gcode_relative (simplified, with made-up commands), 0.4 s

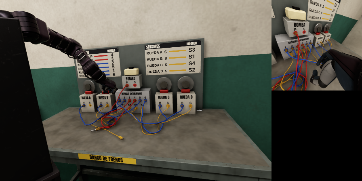R 46 -507 217, 41 -13 -90, -46 -88 -8, 8, tips 14 25 90, 15 54 92, 5 36 62, -8 34 55, -18 33 50. Base. Camera -701 -34 423, 72 -66 -22, -68 -73 -7

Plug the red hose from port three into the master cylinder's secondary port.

G91 G1 X-13.9 Y42.2 Z-37.7 A0.0 B0.9 C9.0 S7.6
